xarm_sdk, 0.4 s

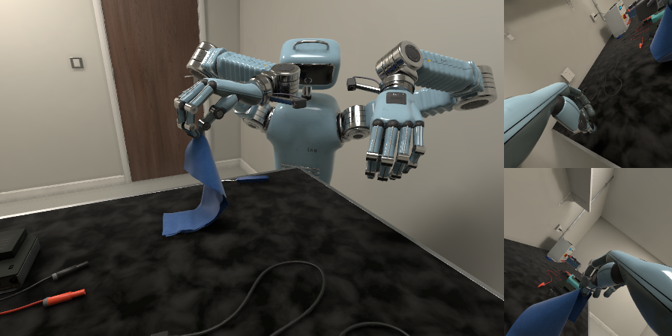R 682 -106 194, 41 -29 -86, 71 -49 50, 0, tips 16 82 124, 25 92 127, 7 93 127, -11 90 122, -28 93 106. L 590 229 132, 0 0 -100, -100 0 0, 20, tips 16 -71 126, 25 -107 127, 6 -108 127, -12 -108 122, -28 -111 106. Camera 1134 183 334, -86 -33 -38, -36 93 1
right.set_servo_cartesian([682.0, -105.6, 194.0, 149.7, 0.2, 55.4])
right.set_gripper_position(0)
right.move_thumb(16.3, 81.6, 124.2)
right.move_index(25.1, 92.2, 127.2)
right.move_middle(6.9, 93.2, 127.2)
right.move_ring(-11.1, 90.5, 122.2)
right.move_little(-27.8, 93.1, 105.9)
left.set_servo_cartesian([589.9, 229.4, 132.4, -179.8, 0.0, -90.2])
left.set_gripper_position(158)
left.move_thumb(16.0, -70.7, 126.3)
left.move_index(25.1, -107.0, 127.1)
left.move_middle(6.3, -107.5, 127.0)
left.move_ring(-11.6, -107.6, 122.4)
left.move_little(-27.7, -110.7, 106.2)

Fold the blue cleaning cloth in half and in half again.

right.set_servo_cartesian([664.6, -90.0, 161.5, 152.5, 0.2, 71.6])
right.move_thumb(17.5, 92.6, 120.2)
right.move_index(23.1, 84.5, 124.1)
right.move_middle(6.4, 88.9, 125.4)
right.move_ring(-11.1, 91.2, 122.2)
right.move_little(-27.7, 93.8, 105.8)
left.set_servo_cartesian([589.9, 229.6, 132.6, -179.8, 0.1, -90.2])
left.set_gripper_position(157)
left.move_thumb(16.0, -70.3, 125.8)
left.move_index(25.1, -106.9, 127.1)
left.move_middle(6.3, -107.6, 126.8)
left.move_ring(-11.6, -107.8, 122.4)
left.move_little(-27.0, -110.9, 105.9)
